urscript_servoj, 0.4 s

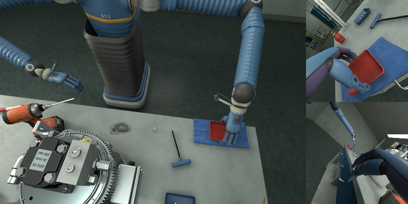R joints 101 67 -117 133 6 10 63, 510 -100 42, 13 60 -79, 17 77 61, 30, tips 15 19 144, 23 64 142, 6 64 142, -10 65 137. L joints 102 91 -100 101 79 -45 15, 650 705 34, 0 0 -100, -100 0 0, 92, tips 14 10 142, 23 -97 142, 7 -98 142, -11 -98 137. Torso joints 204. Camera 955 380 837, -46 -5 -88, -13 99 1
servoj([1.7677, 1.1678, -2.0389, 2.3134, 0.1018, 0.1680, 1.1032]) # right
rq_move(190) # right
set_thumb([0.015, 0.019, 0.144]) # right
set_index([0.023, 0.064, 0.142]) # right
set_middle([0.006, 0.064, 0.142]) # right
set_ring([-0.010, 0.065, 0.137]) # right
servoj([1.7725, 1.5876, -1.7471, 1.7696, 1.3761, -0.7818, 0.2602]) # left
rq_move(53) # left
set_thumb([0.014, 0.010, 0.142]) # left
set_index([0.023, -0.097, 0.142]) # left
set_middle([0.007, -0.098, 0.142]) # left
set_ring([-0.011, -0.098, 0.137]) # left
set_torso([0.204])

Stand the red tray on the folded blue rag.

set_middle([0.006, 0.064, 0.143]) # right
servoj([1.7649, 1.5858, -1.7502, 1.7668, 1.3733, -0.7711, 0.2612]) # left
rq_move(85) # left
set_thumb([0.016, -0.018, 0.143]) # left
set_index([0.022, -0.082, 0.142]) # left
set_middle([0.007, -0.088, 0.141]) # left
set_ring([-0.010, -0.092, 0.137]) # left
